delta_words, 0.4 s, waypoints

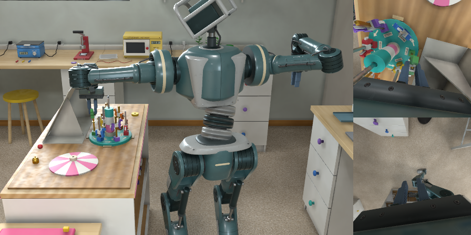R 570 607 1927, 0 100 0, 25 0 -97, 24. L -401 740 1891, -1 100 0, -100 -1 -1, 15. Base. Camera 887, 0 38 93, 100 0 0

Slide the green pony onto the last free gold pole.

R right 0 tipaway 0 L down 34 away 1 tipnear 1 close 8 B500500500
